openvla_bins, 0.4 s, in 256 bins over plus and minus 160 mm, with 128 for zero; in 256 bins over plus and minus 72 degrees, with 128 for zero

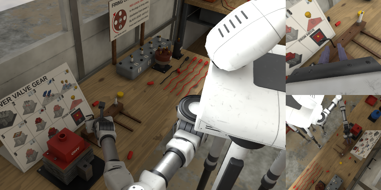R -214 116 1186, -32 -7 94, 93 -19 31, 26. Base. Camera 957, 5 -76 -64

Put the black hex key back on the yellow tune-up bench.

121 126 142 128 132 131 61 128 128 128
